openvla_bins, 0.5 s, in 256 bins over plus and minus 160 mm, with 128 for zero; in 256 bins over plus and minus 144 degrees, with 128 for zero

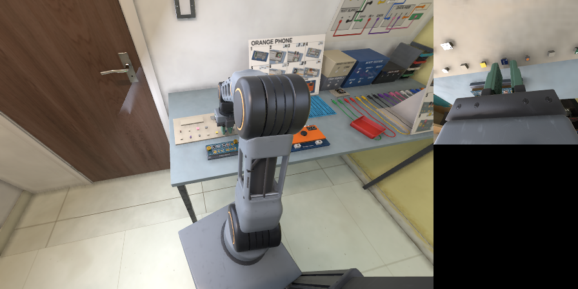R 42 -67 715, 0 64 77, 97 -18 15, 19. Base. Head -27 51. Camera 545, 0 -64 -77

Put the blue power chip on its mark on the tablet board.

128 132 133 128 128 128 26 128 128 128 128 128
